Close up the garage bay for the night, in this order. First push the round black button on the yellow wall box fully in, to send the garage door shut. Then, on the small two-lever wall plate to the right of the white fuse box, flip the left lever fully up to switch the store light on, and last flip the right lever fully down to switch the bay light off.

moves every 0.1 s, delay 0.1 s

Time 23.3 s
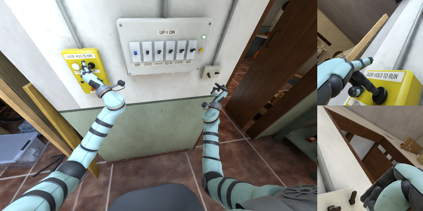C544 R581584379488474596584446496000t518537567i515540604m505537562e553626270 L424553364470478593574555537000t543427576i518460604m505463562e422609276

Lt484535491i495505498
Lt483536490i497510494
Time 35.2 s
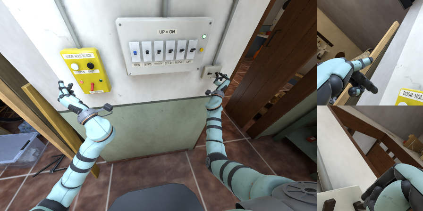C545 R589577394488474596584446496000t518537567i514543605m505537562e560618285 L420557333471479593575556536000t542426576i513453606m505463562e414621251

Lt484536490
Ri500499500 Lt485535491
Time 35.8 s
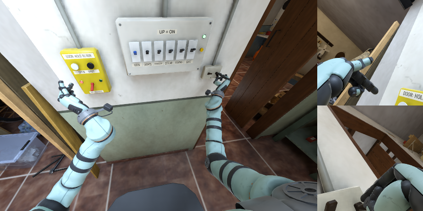C545 R588576393488474596584446496000t518537567i514540605m505537562e559619284 L420557333471478593575556536000t542426576i513454606m505463562e414621251

R499498498 Lt484536490
Lt484536490i496502499
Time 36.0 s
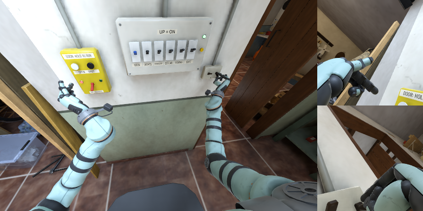C545 R588576393488474596584446496000t518537567i514540605m505537562e559619284 L420557333471478593575556536000t542426576i513454606m505463562e414621251

Lt485534491
R501498494 Lt485535491
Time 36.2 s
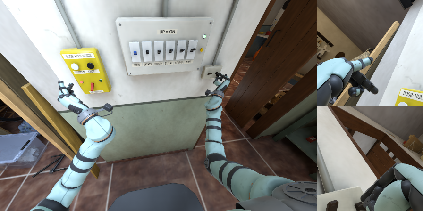C545 R588576393488474596584446496000t518537567i514540605m505537562e559619284 L420557333471478593575556536000t542426576i513452607m505463562e414621251

R502498485 Lt485535491
R503498473 Lt485535491
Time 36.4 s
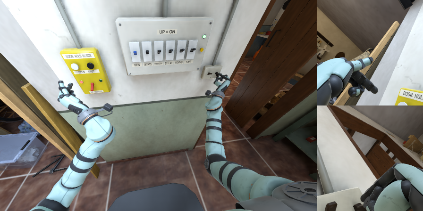C545 R588576390488475596584446496000t518537567i514540605m505537562e558620282 L420557333471479593575556536000t542426576i513452607m505463562e414621251

R502499462 Lt484536490
R499500456 Lt485535491i496503499
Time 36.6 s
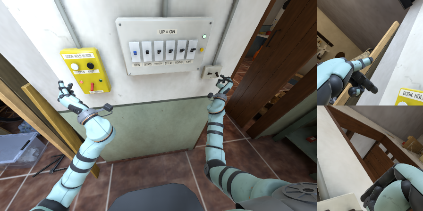C545 R589576382488475596584446496000t518537567i514540605m505537562e556623275 L420557333471478593575556536000t542426576i513452607m505463562e414621251

R497501454 Lt485535491
R496502457e497512463 Lt484536490
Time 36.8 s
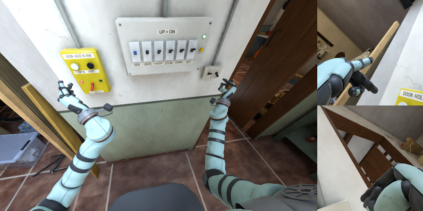C545 R588577372488475596584446496000t518537567i514540605m505537562e553627267 L420557333471478593575556536000t542426576i513451607m505463562e414621251

R496502467e502509469 Lt484536490
R497501479e504505480 Lt485535491
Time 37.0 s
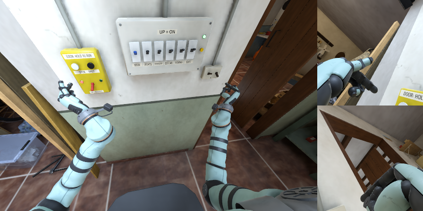C545 R587578365488475596584446496000t518537567i514540605m505537562e553629260 L420557333471478593575556536000t542426576i513451607m505463562e414621252

R499500491e504502491 Lt486535491i497505498
R500499498e503500498 Lt484537490
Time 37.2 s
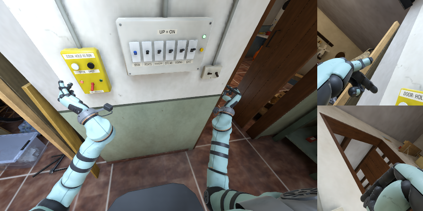C545 R587578363488475596584446496000t518537567i514540605m505537562e553629258 L420557333471478593575556536000t542426576i513452607m505463562e414621252

Re502500500 Lt485535491
Lt486535491
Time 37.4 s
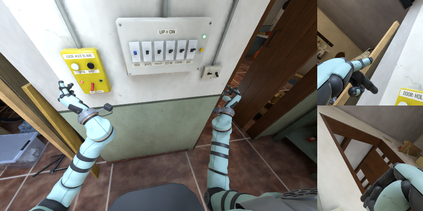C545 R587578363488475596584446496000t518537567i514540605m505537562e553629258 L420557333471478593575556536000t542426576i513453606m505463562e414621251

Lt484537490i496503499
Lt485536491
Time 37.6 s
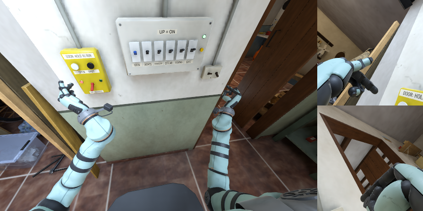C545 R587578363488474596584446496000t518537567i514540605m505537562e554629258 L420557333471479593575556536000t542426576i513453606m505463562e414621251

Lt486535491
Lt484537490
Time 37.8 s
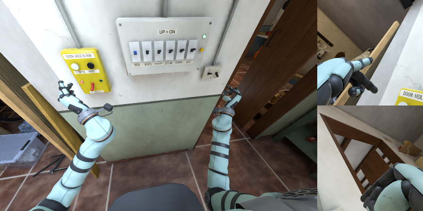C545 R587578363488474596584446496000t518537567i514540605m505537562e554629258 L420557333471478593575556536000t542426576i513451607m505463562e414621252

Lt484537490
Lt485536491i496504499
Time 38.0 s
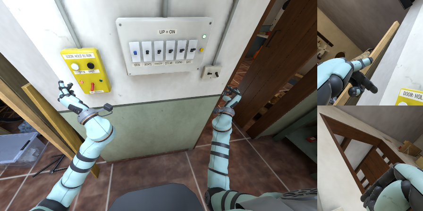C545 R587578363488474596584446496000t518537567i514540605m505537562e554629258 L420557333471478593575556536000t542426576i513452607m505463562e414621252

Lt486536491
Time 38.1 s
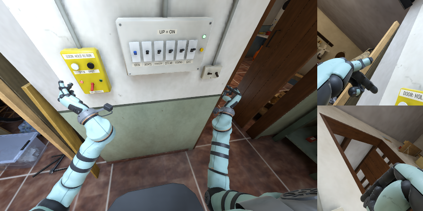C545 R587578363488474596584446496000t518537567i514540605m505537562e554629258 L420557333471479593575556536000t542426576i513451607m505463562e414621251

Lt485536491
Lt485536490i497504499
Lt484537490
Lt485535491
Lt486536491
Lt484537490
Lt484537490i497504498
Lt485536490i497505498
Lt486536491
Lt484537490
Lt486536491
Lt486536491
Lt485537490
Lt486536491
Lt486536491
Lt484538490
Lt484538490
Lt486536491
Lt486537490i496503499
Lt485537491
Lt486537490
Lt484538490
Lt485536491
Lt486537490i497504499
Lt484538490i497505499
Lt484538490i497504499
Lt485537490
Lt486536491
Lt484538490
Lt485536491
Lt485536491
Lt484538490
Lt485536491
Lt486536490i497504499
Lt484538490i497505498
Lt484538490i497505498
Lt485537490
Lt486536491
Lt484538490
Lt486537491
Lt486536491
Lt485538490
Lt485537491
Lt486536491
Lt484538490
Lt484538490
Lt486537491
Lt486537490
Lt485537491
Lt486537490
Lt484538490
Lt485537491
Lt486537490
Lt484538490
Lt484538490
Lt484538490
Lt486537491
Lt486537490
Lt485537491
Lt486537490
Lt484538490
Lt485537491i496503499
Lt486537490
Lt484538490
Lt484538490i497504499
Lt486537490
Lt486537491i497504499
Lt484538490i497504499
Lt485537491
Lt485537491
Lt484538490
Lt485537491
Lt486537490i497505498
Lt484538490
Lt484538490
Lt486537490i497504499
Lt486537491
Lt484538490
Lt486537491
Lt486537491
Lt484538490
Lt485537491
Lt486537490
Lt484538490i497504499
Lt484538490i497505499
Lt486537490i497504499
Lt486536491
Lt484538490
Lt486537491
Lt486537491
Lt484538490
Lt486536491i497505498
Lt486537490
Lt484538490i497505498
Lt485538490
Lt486537490
Lt486537491
Lt484538490
Lt486537491
Lt486537491
Lt485538490
Lt486537491
Lt486537490
Lt484538490
Lt485538490
Lt486537490
Lt486537491
Lt484539490
Lt486537491
Lt486537491
Lt485538490
Lt486537491
Lt486537490
Lt484539490
Lt484539490
Lt486537490
Lt486537491
Lt484539490i496503499
Lt486537491
Lt486537491
Lt484538490
Lt486537491
Lt486537490
Lt484539490
Lt484539490
Lt486537490
Lt486537491
Lt484539490
Lt485537491
Lt486538490
Lt485538490
Lt486537491
Lt486537490
Lt484539490
Lt484539490
Lt486537490
Lt486537491
Lt486537490
Lt485537491
Lt486538490
Lt485538490
Lt486537491
Lt486537490
done
